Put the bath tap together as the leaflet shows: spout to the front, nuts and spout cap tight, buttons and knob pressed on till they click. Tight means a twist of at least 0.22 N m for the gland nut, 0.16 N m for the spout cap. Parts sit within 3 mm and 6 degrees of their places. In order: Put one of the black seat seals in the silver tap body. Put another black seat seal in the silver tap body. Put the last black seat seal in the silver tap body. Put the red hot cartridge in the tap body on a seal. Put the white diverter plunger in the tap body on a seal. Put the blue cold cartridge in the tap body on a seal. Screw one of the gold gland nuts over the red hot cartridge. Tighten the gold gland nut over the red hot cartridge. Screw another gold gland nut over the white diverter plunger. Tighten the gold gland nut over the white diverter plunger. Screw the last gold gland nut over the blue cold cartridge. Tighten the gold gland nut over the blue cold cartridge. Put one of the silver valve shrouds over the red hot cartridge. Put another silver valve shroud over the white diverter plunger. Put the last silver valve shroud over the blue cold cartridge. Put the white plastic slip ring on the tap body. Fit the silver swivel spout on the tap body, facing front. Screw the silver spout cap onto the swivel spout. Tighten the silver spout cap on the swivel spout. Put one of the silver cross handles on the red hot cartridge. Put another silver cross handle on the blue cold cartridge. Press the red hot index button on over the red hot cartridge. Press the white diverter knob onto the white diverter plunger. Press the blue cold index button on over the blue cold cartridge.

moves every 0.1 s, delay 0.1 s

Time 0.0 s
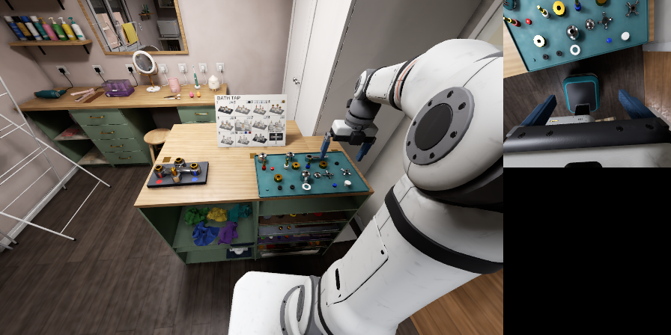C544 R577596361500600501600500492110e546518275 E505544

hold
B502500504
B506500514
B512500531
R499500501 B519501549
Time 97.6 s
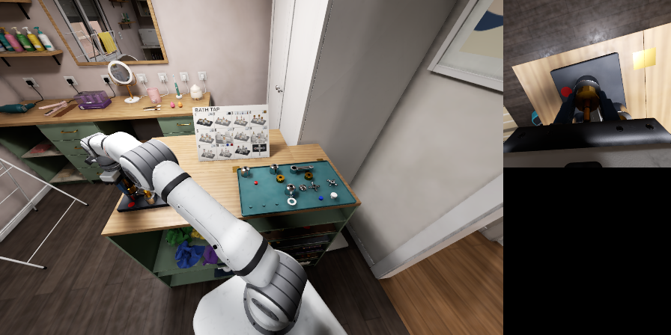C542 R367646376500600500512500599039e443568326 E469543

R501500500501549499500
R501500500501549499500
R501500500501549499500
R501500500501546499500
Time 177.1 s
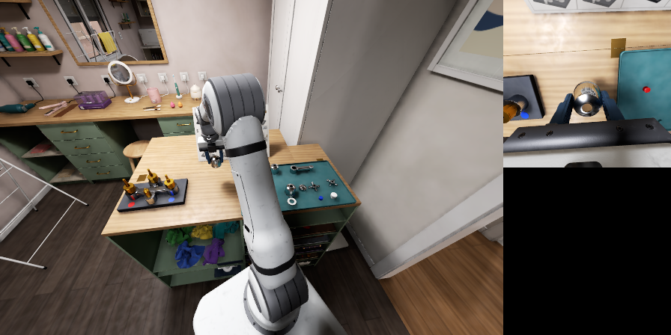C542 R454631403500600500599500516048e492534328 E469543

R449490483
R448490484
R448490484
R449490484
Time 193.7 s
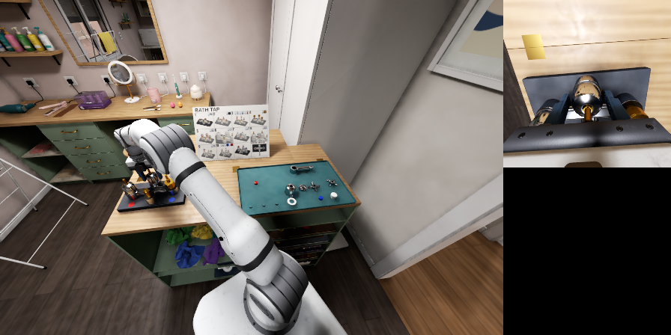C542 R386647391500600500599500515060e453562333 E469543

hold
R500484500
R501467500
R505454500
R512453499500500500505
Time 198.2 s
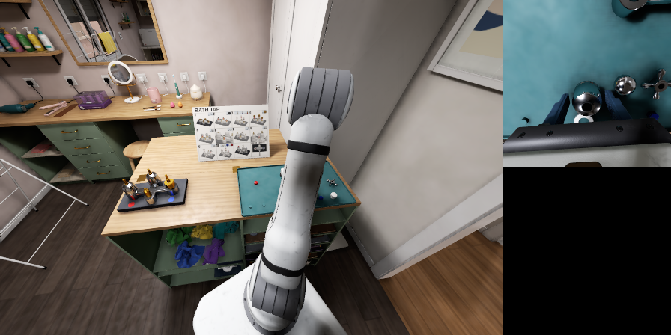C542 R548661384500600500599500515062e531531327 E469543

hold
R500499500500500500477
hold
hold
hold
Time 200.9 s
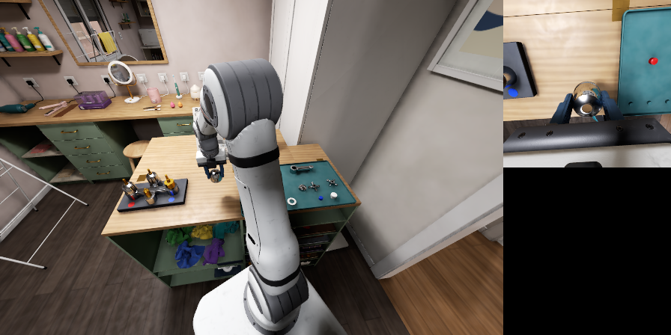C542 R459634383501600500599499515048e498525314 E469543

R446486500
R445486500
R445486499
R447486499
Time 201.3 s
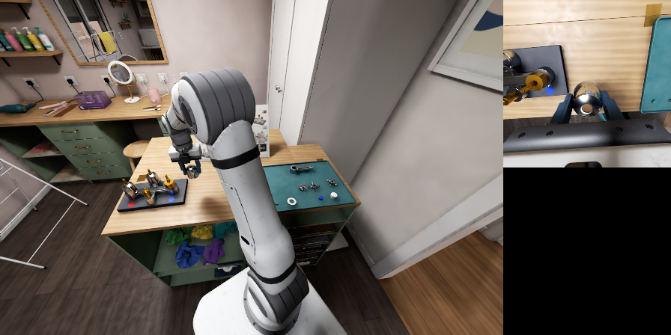C542 R436628383501600500599499515048e488529316 E469543

R450487499
R455488500
R463492500
R472496500
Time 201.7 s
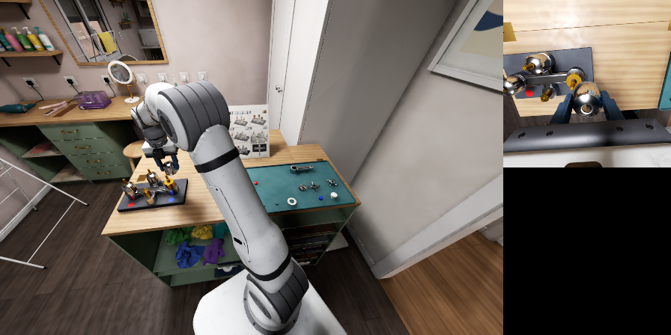C542 R413622382501600500599500515048e476535320 E469543

R484502499
R494506500
R500505500
hold
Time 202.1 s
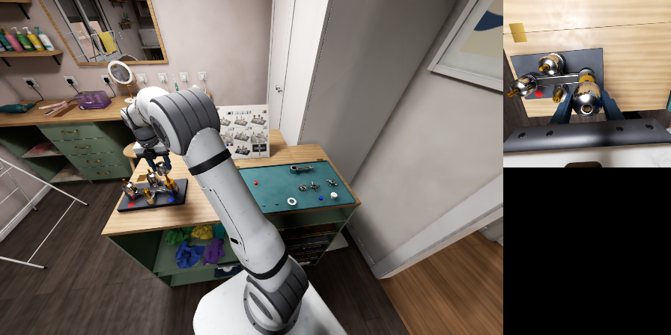C542 R409624382500600500599500515048e473537321 E469543

hold
R500499500
R500502500
R500513500
R499525500
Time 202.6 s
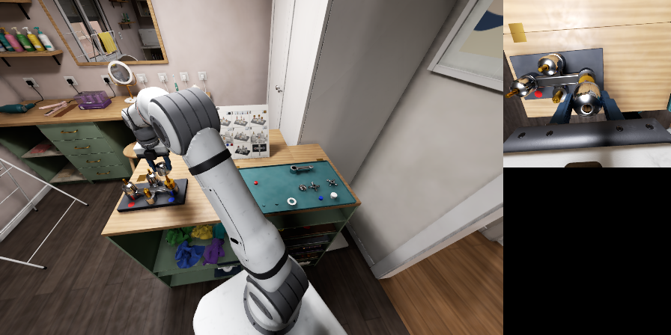C542 R409625382500600500599500515048e472538321 E469543

R499531500
R500529500
R501522499
R501514499
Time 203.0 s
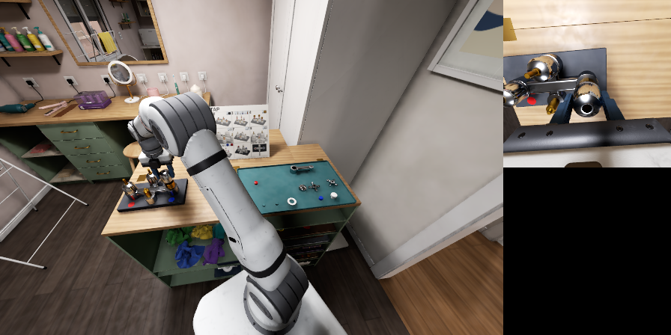C542 R408636382500600500599500515048e470540323 E469543

R500506500
hold
hold
hold
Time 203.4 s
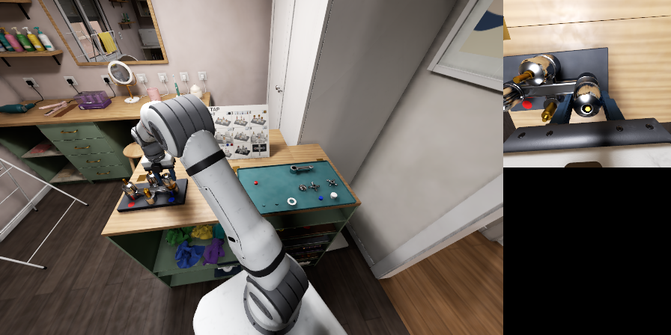C542 R409640382500600500599500515048e469541324 E469543

R500509499
R500517499
R500517500
R500511500
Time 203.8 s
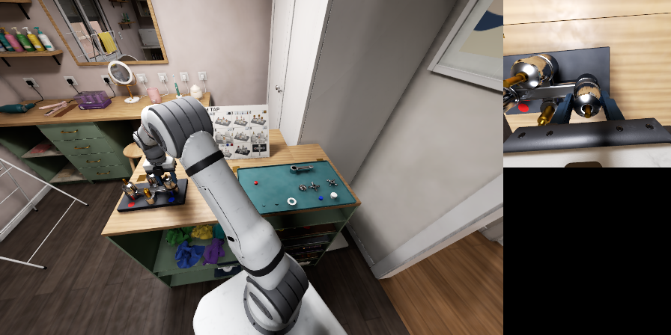C542 R409646382500600500599500515048e468543325 E469543

R501505500
hold
hold
hold
R500500500500500500514
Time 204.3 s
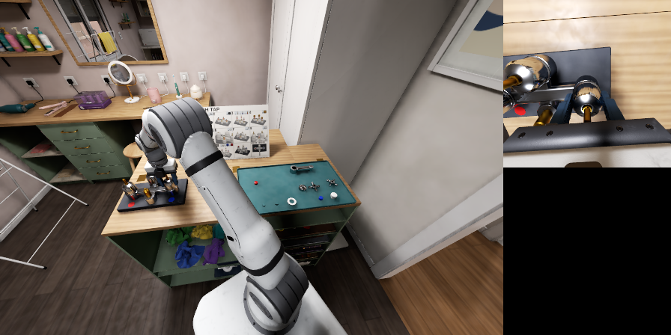C542 R409647382500600500599500515048e468544326 E469543

R500500500500500500512
hold
hold
hold
hold
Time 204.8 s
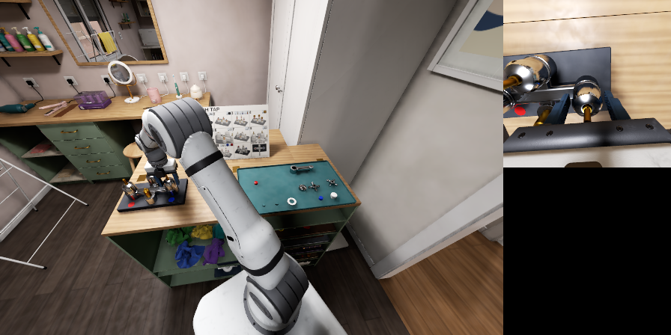C542 R409647382500600500599500515060e467544326 E469543

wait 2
R500486500
R500470500
R503457499
R509454499500500500494
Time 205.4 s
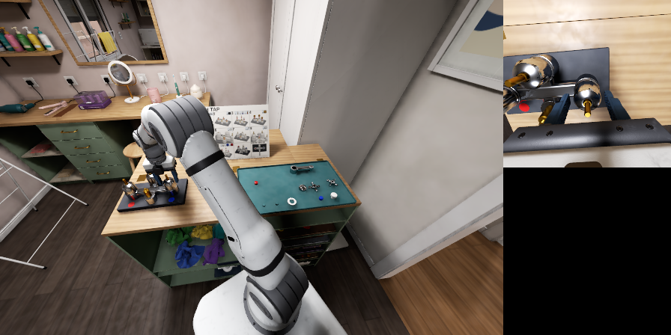C542 R409638382500600500599500515060e471540323 E469543

R525465498
R540481497
R549496495
R551506495
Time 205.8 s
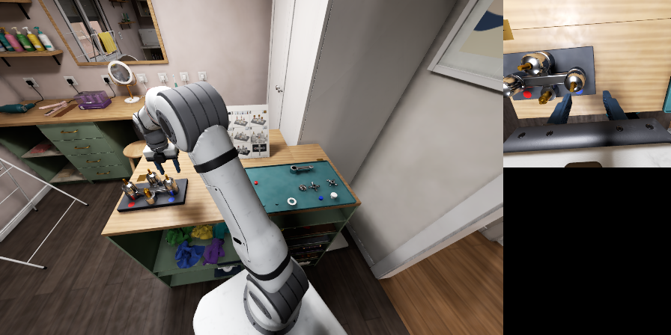C542 R421626381500600500599500515054e482532317 E469543

R552511495
R552511495
R552510495
R552510495
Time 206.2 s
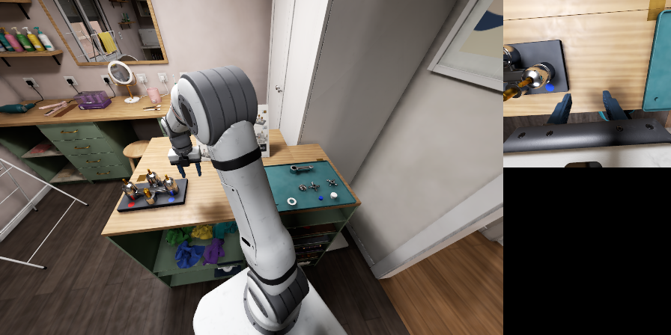C542 R444631379500600500599500515054e493526312 E469543

R552511495
R551511495
R551510495
R551510495
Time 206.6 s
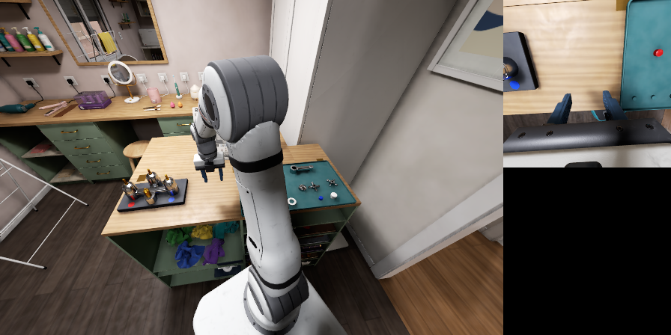C542 R467636377500600500599500515054e502523308 E469543

R552511495
R552511495
R551510495
R551510495
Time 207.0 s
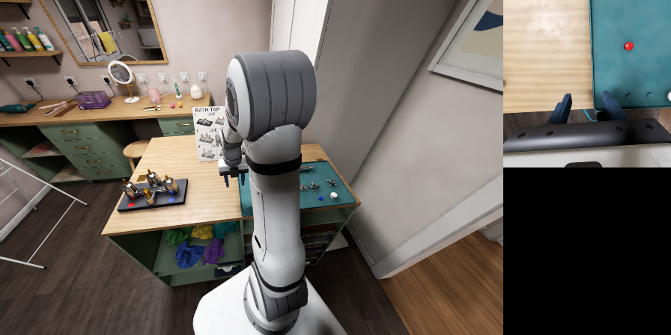C542 R487640375500600500599500515054e508522306 E469543

R551511495500500500500
R551511496
R552510496
R552511496
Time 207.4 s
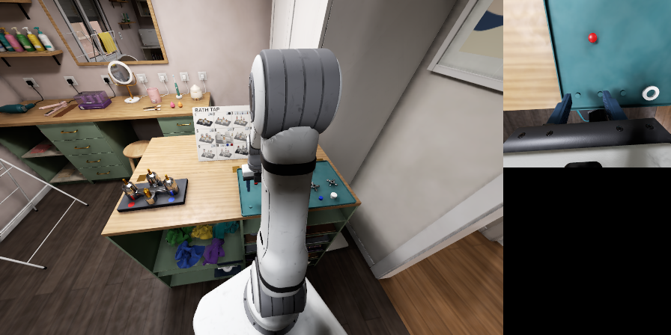C542 R509644373499600500599501515054e514521306 E469543

R551511496
R550511496
R547510496
R542509497
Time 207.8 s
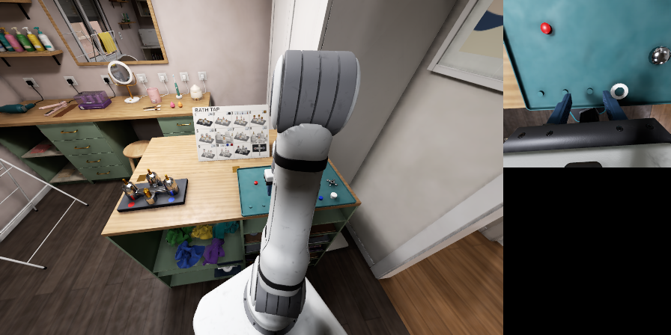C542 R534650370499600500599501515054e523522309 E469543

R533508498
R524509498
R513509500
R505508501
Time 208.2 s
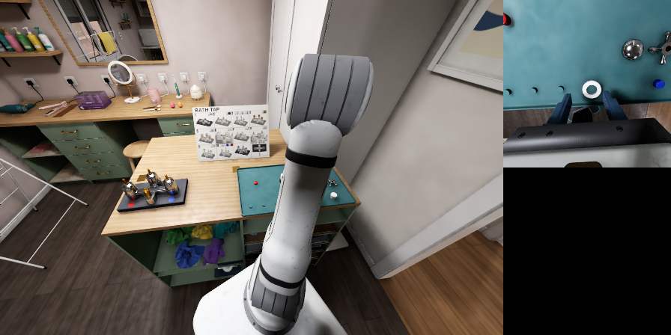C542 R546653369500600500599500515054e527524312 E469543

R501505500
hold
hold
hold
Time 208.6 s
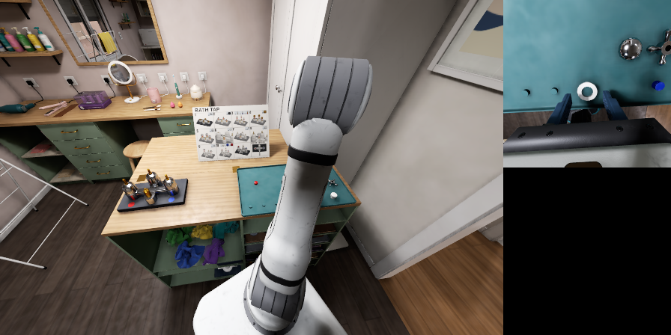C542 R548656369500600500599500515054e528525314 E469543

R500508500
R500515500
R500516500
R500512500
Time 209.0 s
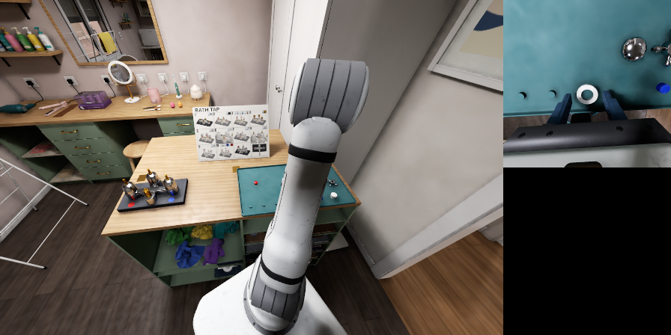C542 R548660369500600500599500515054e529526316 E469543

R500507499
hold
hold
R500499500500500500477
hold
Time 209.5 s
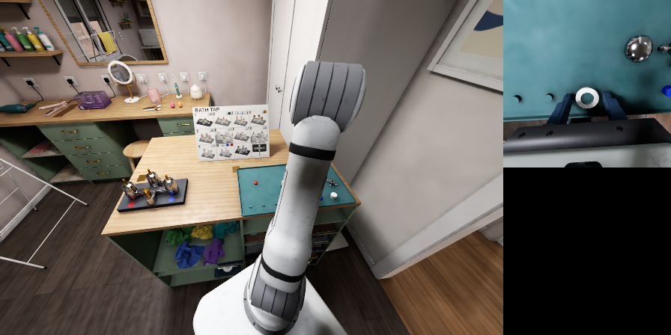C542 R548662369500600500599500515054e530527319 E469543

hold
hold
hold
hold
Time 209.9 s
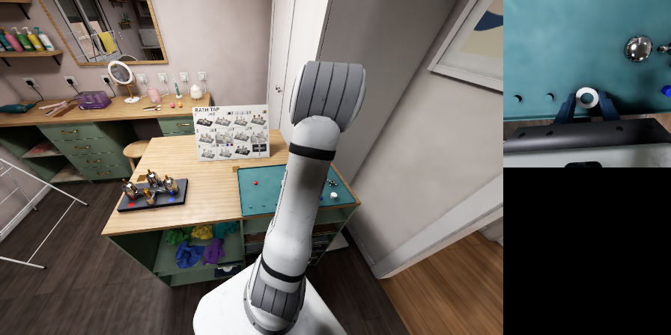C542 R548662369500600500599500515039e530527319 E469543

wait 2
R491492500500500500490
R479485500
R464485500
R453489500
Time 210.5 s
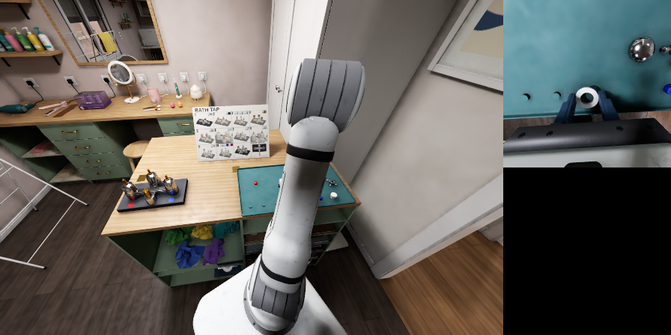C542 R542658369501600500599499515039e525525315 E469543

R448490500
R446490499
R446490499
R447490500
